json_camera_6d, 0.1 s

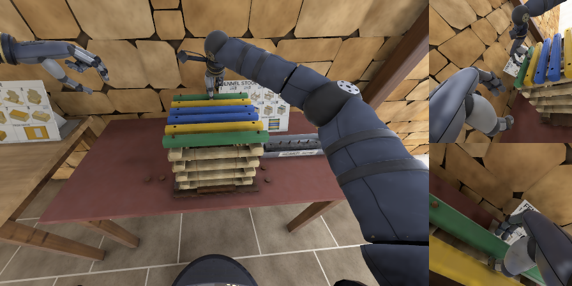R -15 -198 602, 0 71 71, -8 -70 71, 39, tips 15 20 125, 24 75 125, 7 74 125, -10 42 58, -22 41 52. L -340 -173 408, 36 44 82, -72 70 -5, 44, tips 15 -17 124, 24 -76 125, 6 -76 125, -10 -40 66, -21 -39 59. Base. Head -1 45. Camera 569, 0 -71 -71
{"right": {"position": [-0.015, -0.198, 0.602], "rotation": [-0.997, 0.054, -0.053, -0.076, -0.705, 0.705], "gripper": 0.039, "thumb": [0.015, 0.020, 0.125], "index": [0.024, 0.075, 0.125], "middle": [0.007, 0.074, 0.125], "ring": [-0.010, 0.042, 0.058], "little": [-0.022, 0.041, 0.052]}, "left": {"position": [-0.340, -0.173, 0.408], "rotation": [0.595, 0.570, -0.567, -0.716, 0.696, -0.052], "gripper": 0.044, "thumb": [0.015, -0.017, 0.124], "index": [0.024, -0.076, 0.125], "middle": [0.006, -0.076, 0.125], "ring": [-0.010, -0.040, 0.066], "little": [-0.021, -0.039, 0.059]}, "base": [0.000, 0.000, 0.000], "head": [-0.016, 0.786]}

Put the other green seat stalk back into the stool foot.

{"right": {"position": [-0.015, -0.198, 0.601], "rotation": [-0.997, 0.055, -0.053, -0.076, -0.705, 0.705], "gripper": 0.043, "thumb": [0.015, 0.017, 0.125], "index": [0.024, 0.075, 0.125], "middle": [0.007, 0.075, 0.125], "ring": [-0.010, 0.041, 0.061], "little": [-0.021, 0.040, 0.057]}, "left": {"position": [-0.340, -0.173, 0.408], "rotation": [0.595, 0.570, -0.567, -0.716, 0.696, -0.052], "gripper": 0.044, "thumb": [0.015, -0.017, 0.124], "index": [0.024, -0.076, 0.125], "middle": [0.006, -0.076, 0.125], "ring": [-0.010, -0.040, 0.066], "little": [-0.021, -0.039, 0.059]}, "base": [0.000, 0.000, 0.000], "head": [-0.016, 0.786]}
